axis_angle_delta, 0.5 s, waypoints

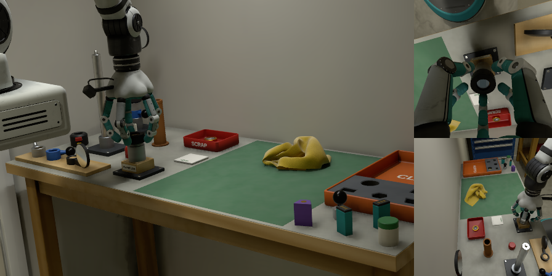R 487 209 91, 0 0 -100, 86 51 0, 59, tips 0 -37 147, 36 -12 147, 22 31 147, -22 30 146, -36 -12 147. Base. Camera -351 -1066 469, 61 75 -25, 76 -65 -8

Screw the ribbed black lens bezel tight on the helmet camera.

position: 0.0 0.0 0.0; rotation: 0.00 -0.01 1.00 39.5; gripper: 3.9; thumb: 0.0 0.9 0.0; index: -0.9 0.3 0.0; middle: -0.5 -0.8 0.0; ring: 0.5 -0.7 0.0; little: 0.9 0.4 0.0
